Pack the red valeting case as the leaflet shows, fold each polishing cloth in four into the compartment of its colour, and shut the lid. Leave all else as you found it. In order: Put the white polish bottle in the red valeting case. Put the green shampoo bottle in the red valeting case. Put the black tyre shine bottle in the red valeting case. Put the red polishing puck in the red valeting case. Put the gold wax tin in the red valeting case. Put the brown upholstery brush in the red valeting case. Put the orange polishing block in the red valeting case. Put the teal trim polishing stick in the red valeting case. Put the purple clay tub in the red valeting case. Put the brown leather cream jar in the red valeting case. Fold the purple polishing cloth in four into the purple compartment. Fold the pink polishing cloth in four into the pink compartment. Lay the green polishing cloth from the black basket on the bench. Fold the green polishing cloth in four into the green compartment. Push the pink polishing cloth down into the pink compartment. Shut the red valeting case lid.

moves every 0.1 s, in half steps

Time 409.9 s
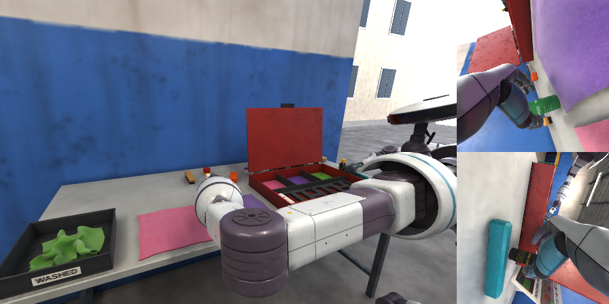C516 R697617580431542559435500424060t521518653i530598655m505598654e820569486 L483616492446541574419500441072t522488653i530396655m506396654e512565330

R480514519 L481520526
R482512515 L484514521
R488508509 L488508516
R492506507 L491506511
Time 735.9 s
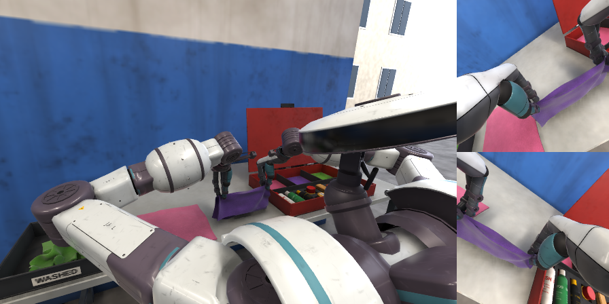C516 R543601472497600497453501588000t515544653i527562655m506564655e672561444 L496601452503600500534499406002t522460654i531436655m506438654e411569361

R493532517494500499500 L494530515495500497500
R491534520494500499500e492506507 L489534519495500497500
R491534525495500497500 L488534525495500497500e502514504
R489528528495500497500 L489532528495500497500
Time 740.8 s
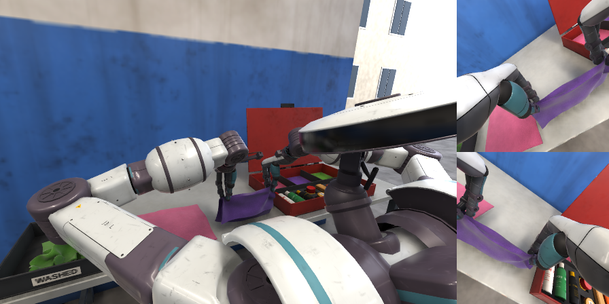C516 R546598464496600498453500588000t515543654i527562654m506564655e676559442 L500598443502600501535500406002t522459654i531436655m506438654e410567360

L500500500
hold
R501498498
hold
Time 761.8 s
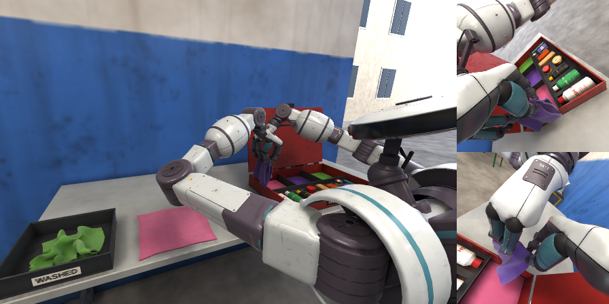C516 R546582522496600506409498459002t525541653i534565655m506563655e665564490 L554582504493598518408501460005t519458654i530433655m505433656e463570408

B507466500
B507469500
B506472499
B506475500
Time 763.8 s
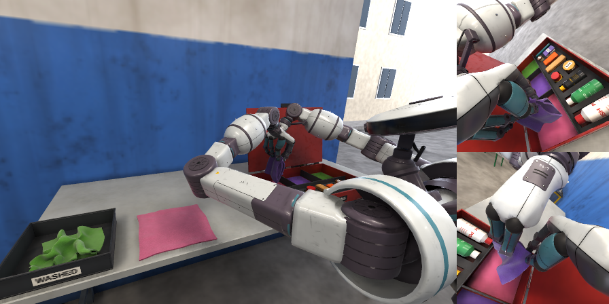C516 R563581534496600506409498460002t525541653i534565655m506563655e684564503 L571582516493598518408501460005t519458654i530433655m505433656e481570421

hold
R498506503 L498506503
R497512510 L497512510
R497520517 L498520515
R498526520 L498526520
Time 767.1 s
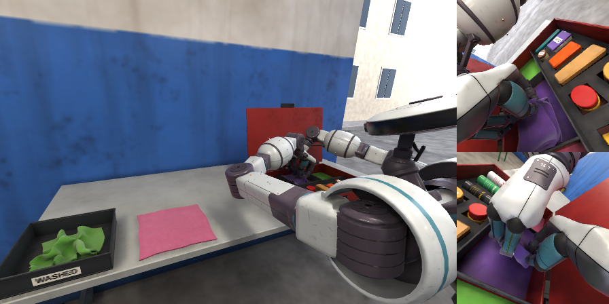C516 R606617562496600506409498460002t525541653i534565655m506563655e708580497 L614617544493598518409501459005t519458654i530433655m505433656e516585447

R537510516 L535510515e529498514
R535508515 L533508514e525496512
R530506512 L528506511e524498511
R524504511 L525504509e520500509
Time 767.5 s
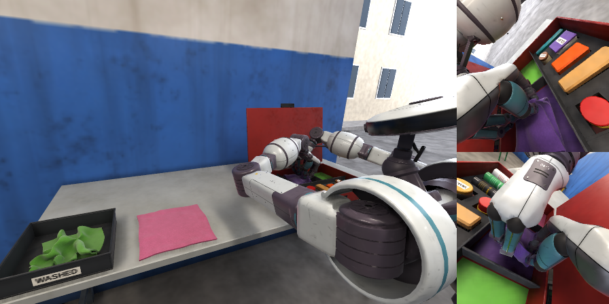C516 R613619566495600506409498460002t525541653i534565655m506563655e711581496 L621619547493598518409501459005t519458654i530433655m505433656e523584451

R517502507 L518502508e515498506
R513502505 L513502505
hold
hold
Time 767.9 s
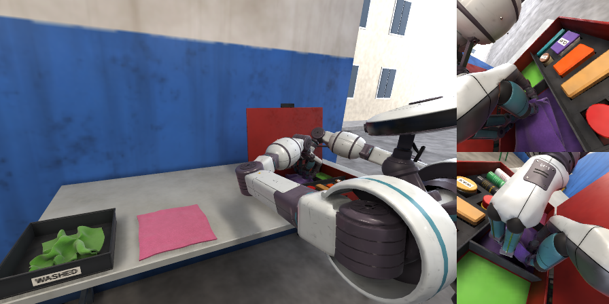C516 R616619567496600506409498459002t525541653i534565655m506563655e712581495 L624619549493598518409501459005t519458654i530433655m505433656e525584452

L500500500
hold
hold
hold
R498500499t499524491i495485493m500493496 L498500499t503483495i499508497m501505497
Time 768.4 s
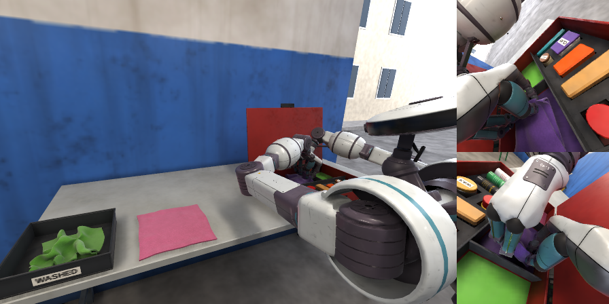C516 R616619567496600506409498460002t525541653i534565655m506563655e712581495 L624619549493598518409501459005t519458654i530433655m505433656e525584452

R497498498t497512496i496497497m500504499 L497498498t503494498i499498499m500497499
R496496500t497497499i498510499m500512500 L495494497t502505499i500486500m500488499
R494492499t497491501i499517500m500518501 L495490497t502509499i500485500m500484499
R495488497t498488501i499517499m500515499 L494488499t502511499i500487499m501486499
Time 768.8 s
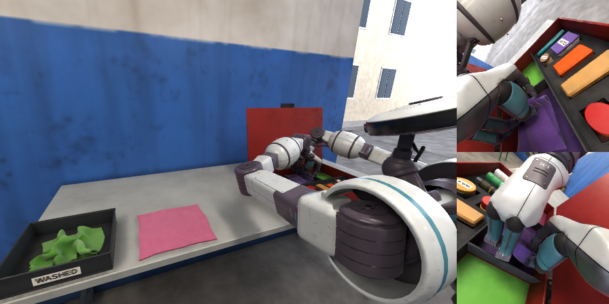C516 R615618566496600506409498459019t522537653i530577655m506577655e711581495 L623618548493598518409501459023t521464653i530420655m505420654e524584451

R497484498t498490501m500512500 L496484500t501507500i500494500m500492500
R498478499t499497500i500504500m500504500 L498478499t500502500i500499500m500498500
R498470499i500499500e496482502 L498472496
R498456499t500502500m500499500e498476503 L486462488m500501500
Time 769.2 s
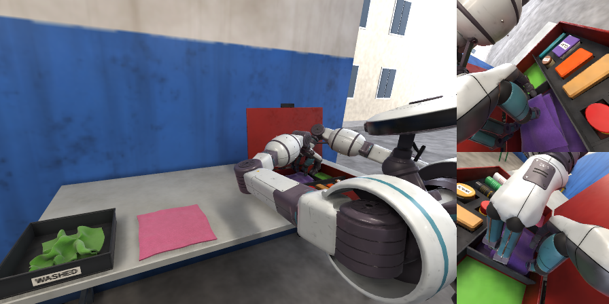C516 R615613566496600506409498459032t521532653i530584654m506584655e711579496 L622613548493598518409501459031t521468653i530417655m506416654e524582451

R498444496e498474503 L469452478
R495444488498508499500e505478499 L450450462498496499500
R493446484500516500500e515478495 L440448456499492497500
R495468488500512500500 L459468467
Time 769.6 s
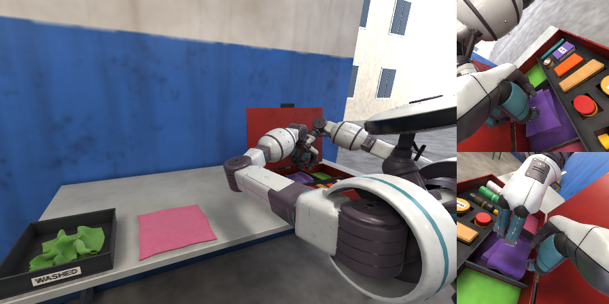C516 R613602564497600506406499466030t521533654i530583654m506584655e712574496 L612603540493598518410502456030t521468653i530417655m506416654e514577447

L486490488
hold
L501504505
hold
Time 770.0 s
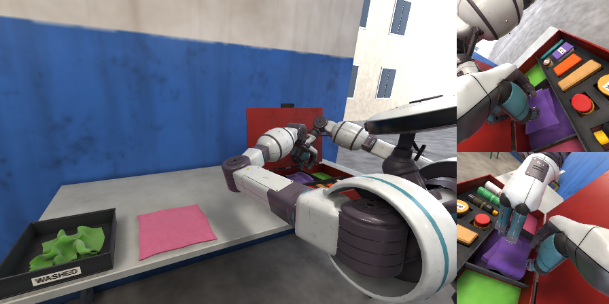C516 R614602564496600506406498466030t521533654i530583654m506584655e713573495 L612603540493598517410502456030t521468653i530417655m506416654e512577446

hold
R498496496 L499496497
R498498496 L498498499
L498500499
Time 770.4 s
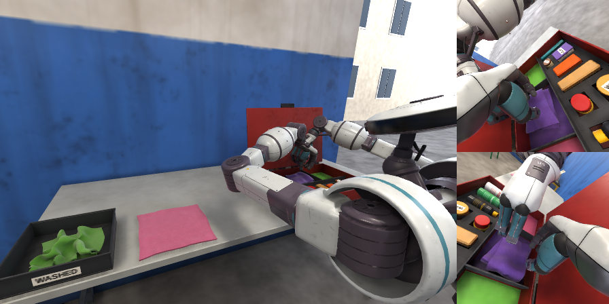C516 R613601563496600506406498466030t521533654i530583654m506584655e713573495 L611602539493598518410502456030t521468653i530417655m506416654e512577446

L498500499
hold
hold
R486490480497514501500t500498500i500502501m500502500 L466492476498486499500t500503500i500497500m500497500
R470480460497528501500t500494500i500505501m500505500 L434484451498472496500t500506500i500494500m500494500
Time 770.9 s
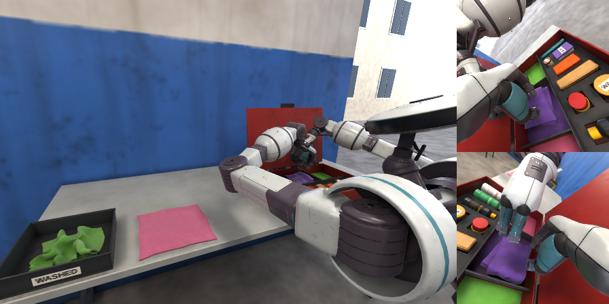C516 R612600561496600504404498473032t521532654i530584655m506584655e714573495 L607601536493598516413502450033t521469653i530416655m506415654e509577444

R455476442499532502500t500491500i500509500m500509500 L416478438499468495500t500509500i500491500m500491500e409492441
R448478433499532502500t501489500i500510500m500511500e530488487 L416480438499468495500t500511500i500489500m500490500e416490438
R448488433497532501500t501489500i500511500m500511500e525484489 L416484442496468495500t500511500i500489500m500489500e421492436
R449490436497532501500t500490500i500509500m500509500e518484492 L419488444496470495500t500509500i500491500m500491500e429494434
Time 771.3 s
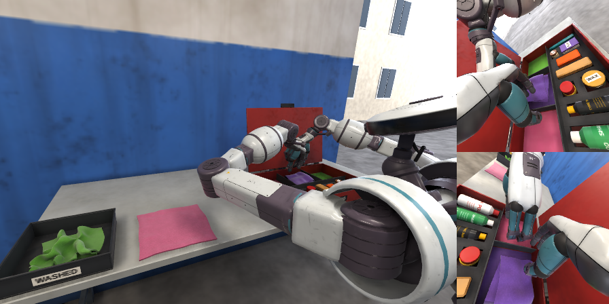C516 R601596547498600504400498496056t522520654i530596655m506597655e719571493 L589597523493599514428505431058t521481653i530403655m506403654e491575431

R450498439496532502500e512492495 L417494443496470495500m500495500e432498433
R450494442498532503500 L415490444498470496500i500498500e434496430
R454498444497532501500 L413492443496470495500e440498428
R455496449497534501500 L415492444496468495500e443496426
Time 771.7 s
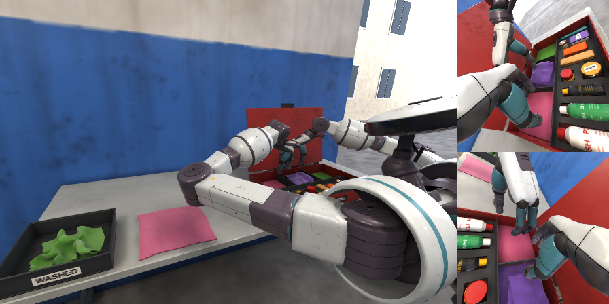C516 R591595535498600503402498521065t521515654i530600655m506601655e721568492 L571595511494599511445506417065t521485653i530399655m506400654e476575416

R454502451496534502500 L414498446496468495500e447496423
R454502451498532503500 L412500449497468498500
R454500451499532502500 L412498452498468496500
R454500451497532501500 L413498455496466495500
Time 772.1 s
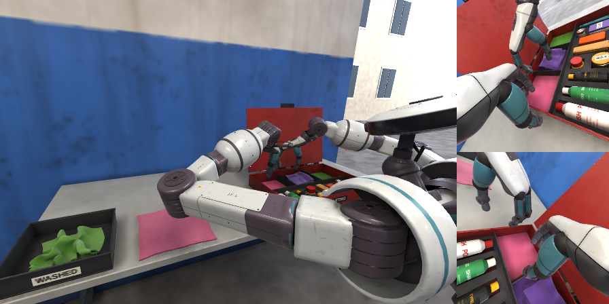C516 R581595525498600502410497544065t521515654i530600655m506601655e717566494 L553595500496600508467506406065t521485653i530399655m506400654e465575399

R452500452497532501500 L413502455496464495500e462494425
R452500452497532501500 L412502456496464495500e465492425
R452502452497532501500 L412502456496464495500e469494425
R450502451498532499500 L411500458496464495500e476494426
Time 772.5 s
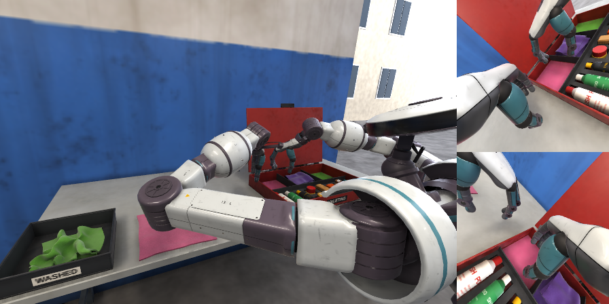C516 R571596515497600500423498564065t521515654i530600655m506601655e708564497 L534596491498600505493504400065t521485653i530399655m506400654e458574382

R450504451498534499500 L414502457498464496500e477494427
R452504452497532501500 L414504457498466496500e481496429
R454508455497530501500 L417508459496468495500e483498433
R456504461498528499500 L423502465498470496500e488494440
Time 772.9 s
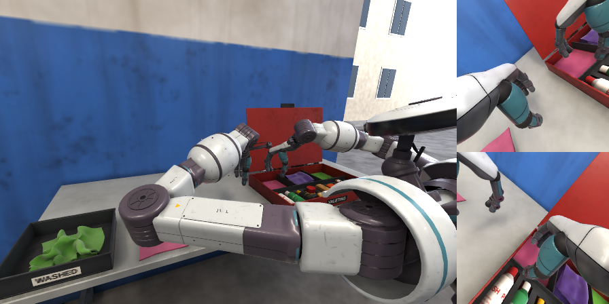C516 R561597505497600499440499580065t521515654i530600655m506601655e694561501 L516596482502600503518502402065t521485653i530399655m506400654e453574366

R463506465498524499500 L435506469497472498500e491496451
R469504470500520500500 L447504476497478498500
R477504480500514500500 L461504484498484499500
R483504486498510499500 L472504489498488499500
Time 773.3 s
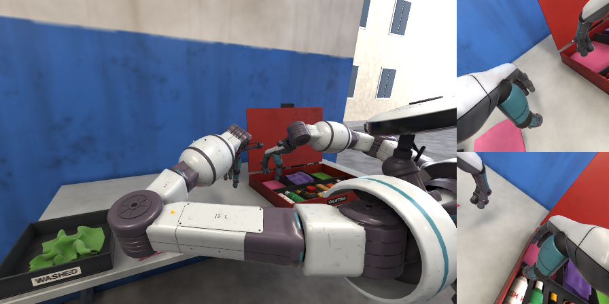C516 R555598499496600498452500588065t521515654i530600655m506601655e683559503 L506597477503600502533501406065t521485653i530399655m506400654e452573357

R491502492 L485502494
R497500498500502500500
hold
hold
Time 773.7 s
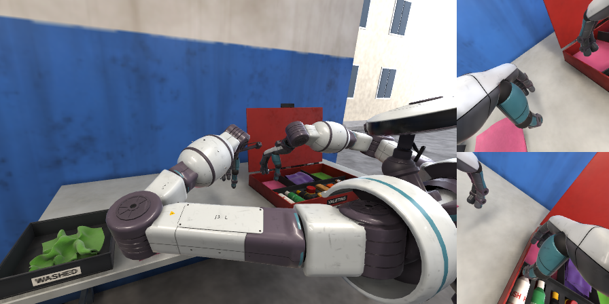C516 R554598499496600498453500588065t521515654i530600655m506601655e680559503 L504598476503600501534500406065t521485653i530399655m506400654e452573356

hold
hold
R500502500 L501502503
R502504501 L502502504
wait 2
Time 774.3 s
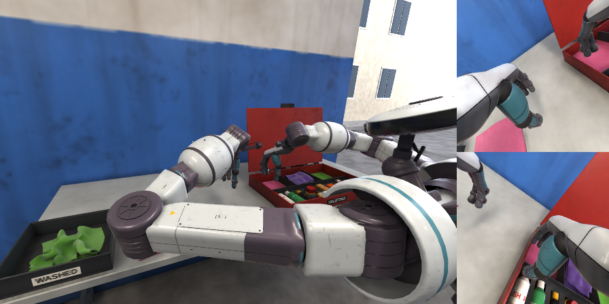C516 R554598499497600498453500588065t521515654i530600655m506601655e681559503 L505598477503600501534500406065t521485653i530399655m506400654e452573357

R500500500
hold
B500501500
B500503500
B499506500
B498509500
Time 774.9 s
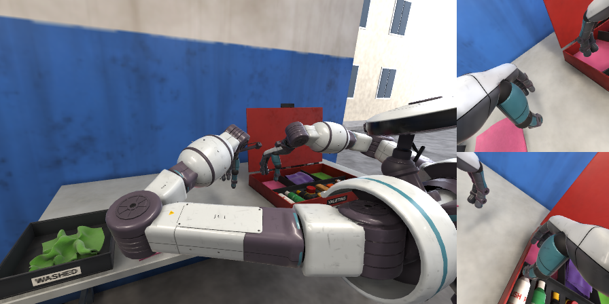C516 R553598498496600498453500588065t521515654i530600655m506601655e680559503 L504598477503600501534500406065t521485653i530399655m506400654e451573356

B498513500
B498517500
B498520501
B497523501
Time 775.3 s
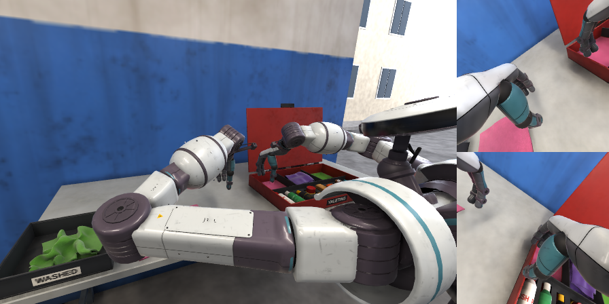C516 R549598495496600498453500588065t521515654i530600655m506601655e674559499 L499598473503600501534500406065t521485653i530399655m506400654e445573353

B497525500
B496528500
B496531500
B496533501
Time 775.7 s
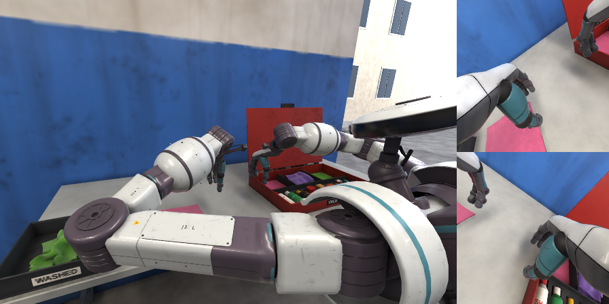C516 R537598488496600498453500588065t521515654i530600655m506601655e664559493 L488598467503600501534500406065t521485653i530399655m506400654e435573346

B496535501
B495536501
B495538500
B495539500
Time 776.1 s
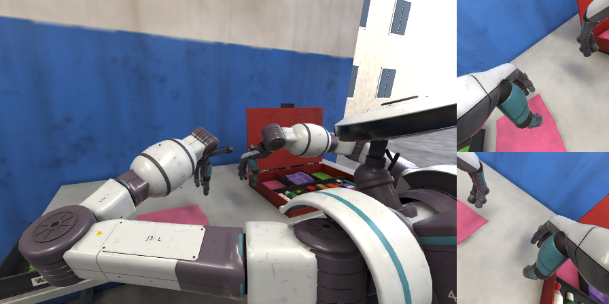C516 R524598480497600498453500588065t521515654i530600655m506601655e650559485 L474598458503600501534500406065t521485653i530399655m506400654e422573338

B495539500
B495540500
B495540501
B495540501
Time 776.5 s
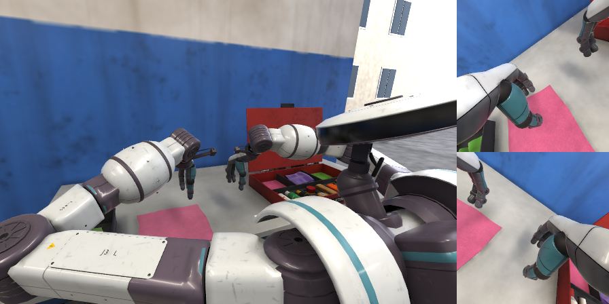C516 R509598471497600498453500588065t521515654i530600655m506601655e635559477 L459598449503600501535500406065t521485653i530399655m506400654e407573329

B495539501
B495539500
B495537500
B495536500
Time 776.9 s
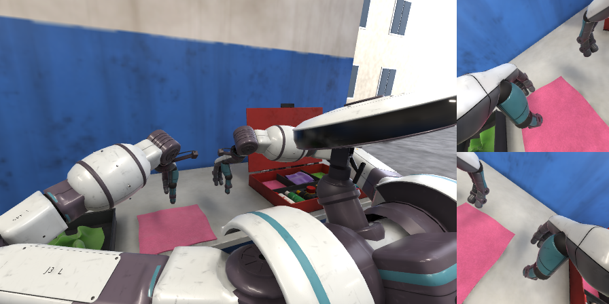C516 R494598463497600498453500588065t521515654i530600655m506601655e621559468 L445598441503600501535500406065t521485653i530399655m506400654e393573320

B495534501
B496532501
B496530500
B497527500
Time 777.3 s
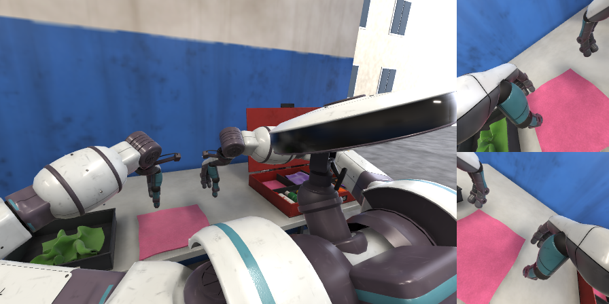C516 R482598455497600498452500588065t521515654i530600655m506601655e609559461 L433598433503600501535500406065t521485653i530399655m506400654e381573312

B497524500
B497522501
B497519500
B498515500
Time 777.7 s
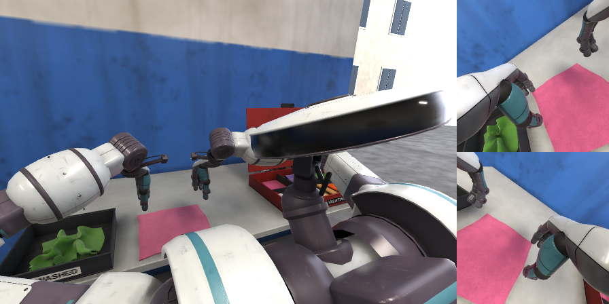C516 R474598450497600498452500588065t521515654i530600655m506601655e600559456 L425598428503600501535500406065t521485653i530399655m506400654e373573307

B499512500
B499508500
B499505500
hold
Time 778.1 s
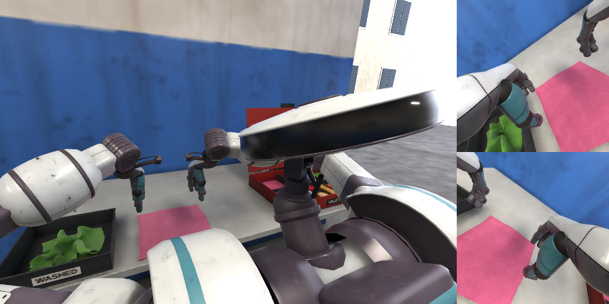C516 R471598448497600498452500588065t521515654i530600655m506601655e597559454 L421598426503600501535500406065t521485653i530399655m506400654e370573305

hold
hold
hold
hold
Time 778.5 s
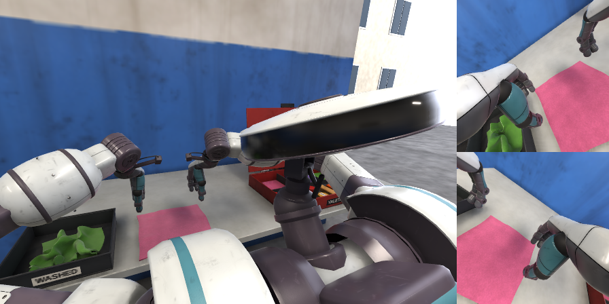C516 R471598448497600498452500588065t521515654i530600655m506601655e597559454 L422598426503600501535500406065t521485653i530399655m506400654e370573305

hold
R502510501 L504510500
R504522500 L508522502
R506536501 L511536504
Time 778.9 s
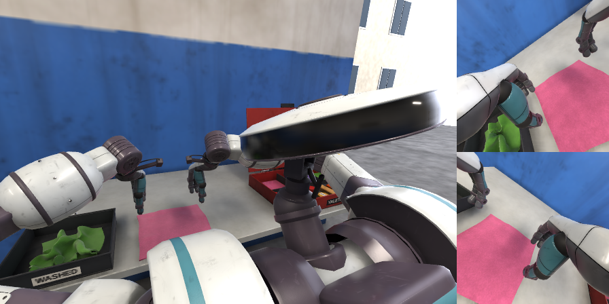C516 R471601448497600498452500588065t521515654i530600655m506601655e598561454 L423601426503600501535500406065t521485653i530399655m506400654e370574305

R507546500 L511544504
R507554500502500501500 L512554503502500501500
R507560500e512526500 L511560504
R506562501 L510564503e501520494
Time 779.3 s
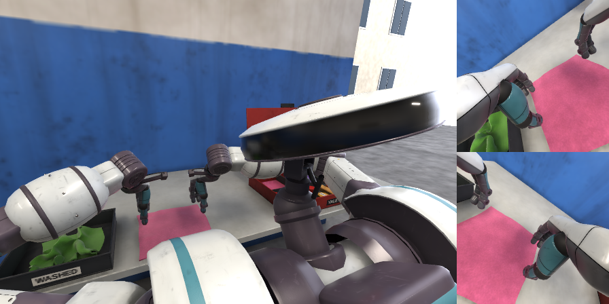C516 R473613448496600499452499588065t521515654i530600655m506601655e600566454 L425612427503600502535501406065t521485653i530399655m506400654e370579306

R503560502 L507562504e501518494
R502556501 L503558502e501518491
R500552500502502501500 L501556498e501520491
R500540500 L500540500
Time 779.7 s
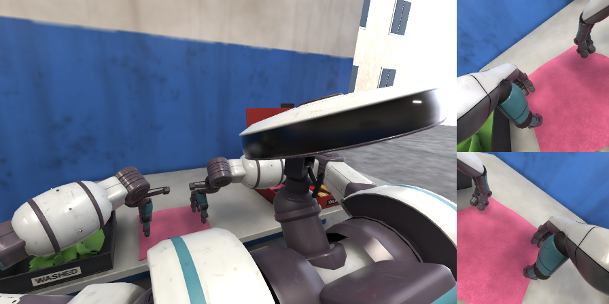C516 R473624449496600500453498588065t521515654i530600655m506601655e601572454 L426625427503600502535501406065t521485653i530399655m506400654e370583305

R501528498500500500500 L500528500502502501500
R501514498 L500514500
hold
R500500500
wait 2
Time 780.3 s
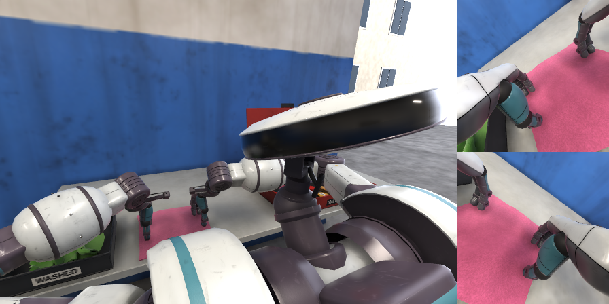C516 R473627448496600499453499588065t521515654i530600655m506601655e601574453 L426627427502600503534502406065t521485653i530399655m506400654e370584304

hold
L502500501
R502500501
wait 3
R500502500 L500502500
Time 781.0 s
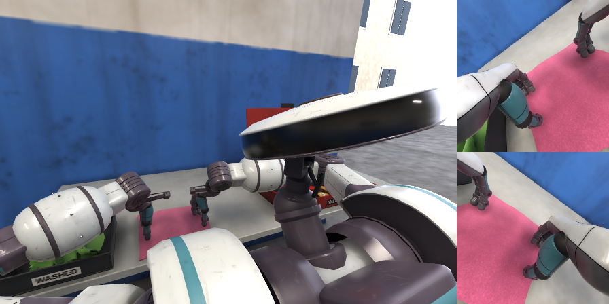C516 R473627449496600500453499588065t521515654i530600655m506601655e601574453 L426627427502600503534502406065t521485653i530399655m506400654e370584304

R500508500 L500506500
R500512500 L500510500
R499512502 L500512500
R500510500 L500510500
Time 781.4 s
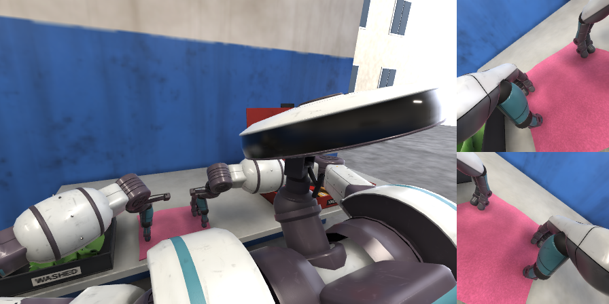C516 R473628449496600500453499588065t521515654i530600655m506601654e601575453 L426628427502600503534502406065t521485653i530399655m506400654e371585304

R500508500
hold
R499506502t501500499
hold
Lt501500501m500499501
hold
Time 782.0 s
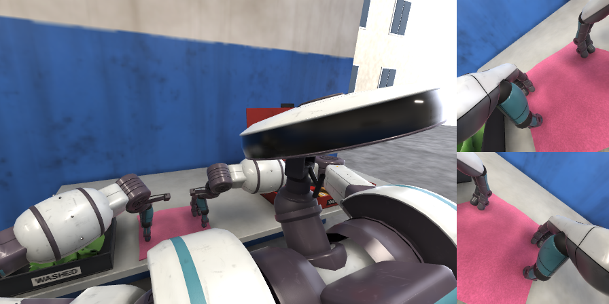C516 R473628449496600500453498588065t521515653i530600655m506601654e601575453 L426628427502600503534502406065t521485653i530399655m506399654e371585304

hold
Rt500505501i500497500m500497500 Lt500496500i500503500m500503500
Rt500506501i500495500m500495500 Li500505500m500505500
Lt500496500m500505500
R499508502t500505500i500495500m500495500 L499506502t500495500i500505500m500505500
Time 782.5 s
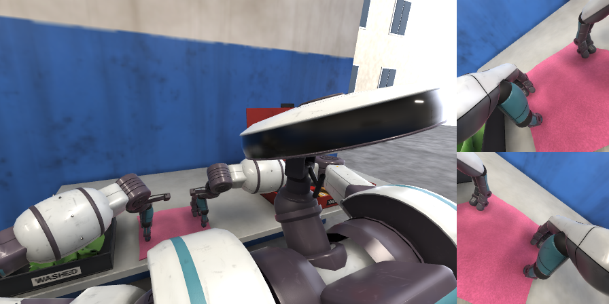C516 R473628448496600500453499588058t521518653i530597655m506597654e601575453 L426628427502600503534502406059t521483653i530403655m506403655e371585304

R499508502t500504500i500495500m500495500 Li500505500m500505500
Rt500504500i500495500 Lt500496500i500505500m500505500
R500506500t500504500i500495500m500495500 Lt500496500i500506500m500505500
Rt500505500i500494500m500496500 Lt500495500i500506500m500505500
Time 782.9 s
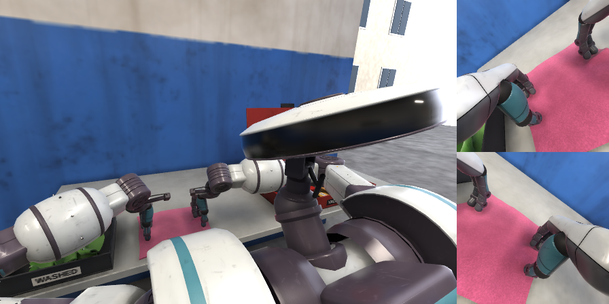C516 R473628448496600499453499588050t521521653i530591655m506592654e601575453 L426628427502600502534502406051t521480654i530409655m506409654e371585304

R499506502i500494500m500496501 Lt500495500i500506500m500505500
Rt500505500i500494500m500496501 L500508500t500495500i500506500m500505500
Rt500505500i500494500m500496500 Lt500494500i500506500m500505500
Rt500505500i500494500m500495500 L499506502t501494499i500506499m500505500
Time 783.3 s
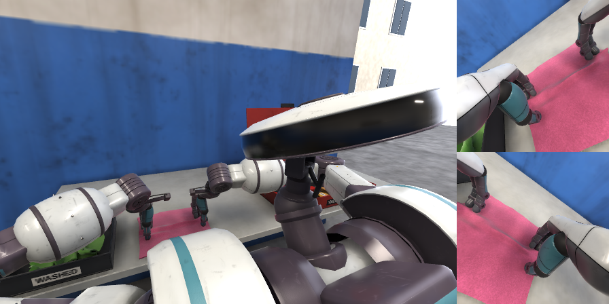C516 R473628448496600499453499588040t521525653i530584655m506587655e601575453 L426628427502600502534502406041t521476654i530416655m506415654e371585304

Rt500505500i500494500m500495500 Lt501493499i500507499m500505500
Rt501506500i500494500m500495500 Lt501494500i500506500m500504501
Rt501506500i500494500m500495500 Lm500504500
Rt501506500i500493500m500495500 Lt500496500i500504500m500504500
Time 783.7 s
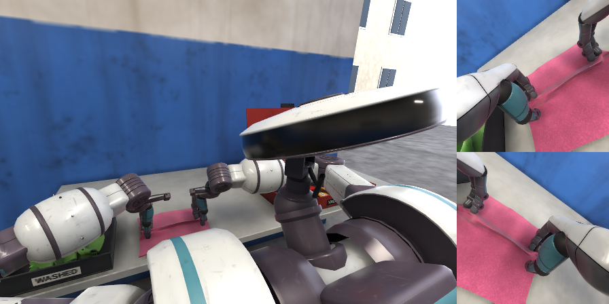C516 R473628448496600499453499588029t521530654i530578655m506581654e601575453 L426628427502600503534502406029t522470653i530422655m506421654e371585304

Rt500506499i500493499m500496500 L498508499t500494500i500506500m500505500
Rt500506499i500493499m500495500 Lt500494500i500506500m500505500
Rt500506499i500493499m500496500 Lt500494500i500506500m500504500
Rt500505500m500496500 Lt500494499i500507499m500505500
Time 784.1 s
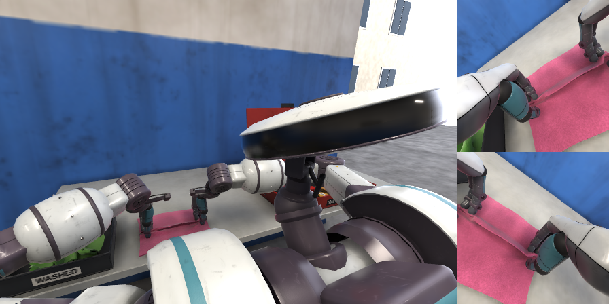C516 R473628448496600499453499588017t521535653i530571655m506575654e601576453 L426628427502600503534502406019t522466654i530428655m506426654e371585304

Rt500504500i500495500m500496500 L499506502t500493499i500507499m500504500
Rt500505500i500495500m500496500 Li500506499m500504500
Rt500506500i500494500m500496501 Lt499495500i500506500m500505500
Rt500502500i500493499m500496501 Lt499496500i500506500
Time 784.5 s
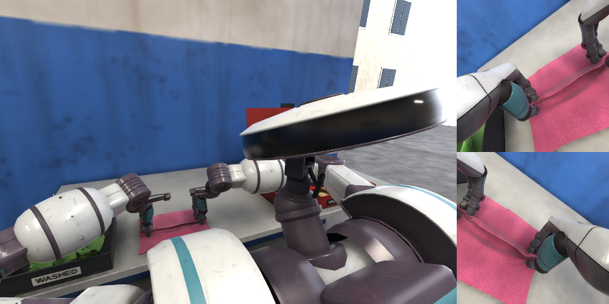C516 R473628448496600499453499588012t521536654i530567656m506570654e601575453 L426628428502600503534502406009t522461653i530433655m506431654e371585304

Ri500493498m500495500 Lt499495500i500506499m500505500
Ri499498499m500494500 Lt499494500i500505499m500505500
Rm500494499 L498508499t499498500m500505500
Rm500495500 Li499503499m500506499
